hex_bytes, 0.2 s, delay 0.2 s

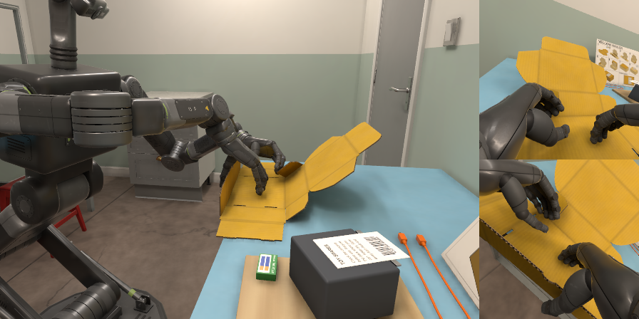R 3 331 854, -14 99 5, 99 14 4, 84, tips 15 -3 124, 21 96 125, 4 96 125, -12 97 122, -28 98 106. L 88 307 935, 13 56 -82, -97 24 1, 25, tips 15 -27 124, 21 -68 125, 4 -66 125, -12 -68 122, -28 -70 109. Base. Camera 356, 0 29 96, 100 0 0

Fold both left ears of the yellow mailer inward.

8097FE7FF8008008000CB80080080080080080080080080080080080080080080082E8DE6696E47028E49D47FF82E8008007D38007F97E07FF8007DD8007FF7DD800800800800
